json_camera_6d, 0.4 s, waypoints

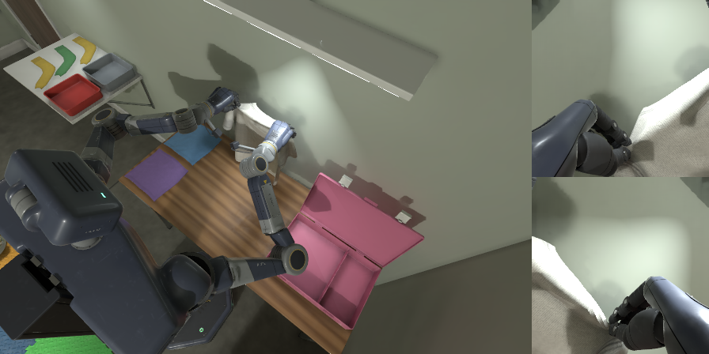R 64 -161 953, 35 -10 93, 36 -91 -23, 0, tips 16 40 125, 22 51 126, 4 49 126, -13 47 121, -28 49 109. L -115 -280 1009, 35 -10 93, -58 76 30, 0, tips 14 -39 124, 22 -51 126, 5 -50 126, -12 -46 122, -28 -49 109. Base. Camera 1161, 6 -49 -87
{"right": {"position": [0.064, -0.161, 0.953], "rotation": [-0.866, -0.412, 0.282, 0.356, -0.905, -0.232], "gripper": 0.000, "thumb": [0.016, 0.040, 0.125], "index": [0.022, 0.051, 0.126], "middle": [0.004, 0.049, 0.126], "ring": [-0.013, 0.047, 0.121], "little": [-0.028, 0.049, 0.109]}, "left": {"position": [-0.115, -0.280, 1.009], "rotation": [0.736, 0.643, -0.211, -0.578, 0.759, 0.298], "gripper": 0.000, "thumb": [0.014, -0.039, 0.124], "index": [0.022, -0.051, 0.126], "middle": [0.005, -0.050, 0.126], "ring": [-0.012, -0.046, 0.122], "little": [-0.028, -0.049, 0.109]}, "base": [0.000, 0.000, 0.000]}

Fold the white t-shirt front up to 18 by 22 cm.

{"right": {"position": [0.040, -0.121, 0.961], "rotation": [-0.867, -0.411, 0.284, 0.358, -0.908, -0.219], "gripper": 0.000, "thumb": [0.020, 0.077, 0.105], "index": [0.019, 0.029, 0.115], "middle": [0.005, 0.038, 0.120], "ring": [-0.013, 0.046, 0.121], "little": [-0.027, 0.049, 0.109]}, "left": {"position": [-0.139, -0.239, 1.017], "rotation": [0.734, 0.646, -0.211, -0.585, 0.759, 0.286], "gripper": 0.000, "thumb": [0.019, -0.073, 0.107], "index": [0.018, -0.028, 0.115], "middle": [0.005, -0.040, 0.120], "ring": [-0.012, -0.046, 0.122], "little": [-0.027, -0.049, 0.109]}, "base": [0.000, 0.000, 0.000]}
